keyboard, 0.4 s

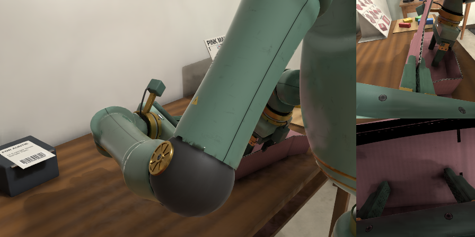R 194 446 844, -24 94 26, 73 0 69, 89. L 29 322 754, 68 22 70, 61 35 -71, 3. Base. Camera 463, 0 38 92, 100 0 0

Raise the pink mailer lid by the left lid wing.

L> d4 f8 s4 k1 l1 x3
